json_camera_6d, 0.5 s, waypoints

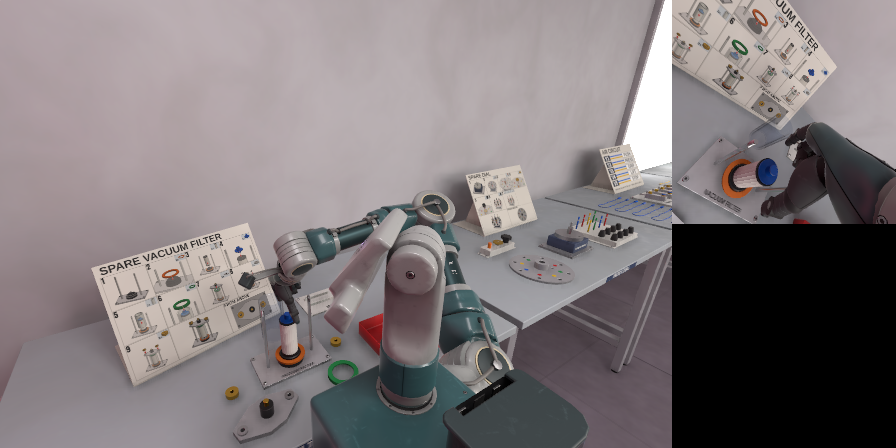R -120 203 836, 14 89 44, -51 -32 80, 59, tips 15 -4 125, 15 98 125, 7 44 74, -10 40 66, -21 39 59. Base. Camera 657, -2 -93 -37
{"arm": {"position": [-0.120, 0.203, 0.836], "rotation": [-0.850, 0.334, -0.407, -0.508, -0.321, 0.799], "gripper": 0.059, "thumb": [0.015, -0.004, 0.125], "index": [0.015, 0.098, 0.125], "middle": [0.007, 0.044, 0.074], "ring": [-0.010, 0.040, 0.066], "little": [-0.021, 0.039, 0.059]}, "base": [0.000, 0.000, 0.000]}

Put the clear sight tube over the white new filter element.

{"arm": {"position": [-0.160, 0.166, 0.893], "rotation": [-0.850, 0.337, -0.405, -0.508, -0.318, 0.801], "gripper": 0.059, "thumb": [0.015, -0.004, 0.125], "index": [0.015, 0.097, 0.125], "middle": [0.007, 0.044, 0.074], "ring": [-0.010, 0.040, 0.066], "little": [-0.021, 0.039, 0.059]}, "base": [0.000, 0.000, 0.000]}
